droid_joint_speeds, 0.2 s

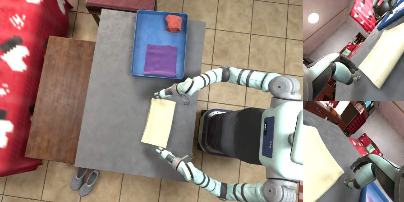R joints 51 26 -15 96 51 -93 47, 643 -147 892, 20 5 -98, 95 23 20, 31, tips 13 18 104, 18 61 105, 3 61 105. L joints 35 22 -9 107 44 -71 26, 607 149 866, 40 -16 -90, -84 34 -43, 10, tips 13 -30 104, 18 -51 105, 4 -53 105. Torso joints 188. Base. Camera 674 21 2034, 2 -12 -99, -99 -13 0

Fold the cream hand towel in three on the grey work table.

[0.00, 0.00, 0.00, 0.00, 0.00, 0.00, 0.00, 0.62, 0.000, 0.000, 0.000, 0.000, 0.000, 0.000, 0.000, 0.000, 0.000, -0.10, -0.56, -0.12, 0.24, -1.00, -0.54, 0.78, 0.87, -0.002, 0.027, 0.009, 0.000, -0.013, 0.006, -0.001, -0.006, 0.006, 0.000, 0.000, 0.000, 0.00]
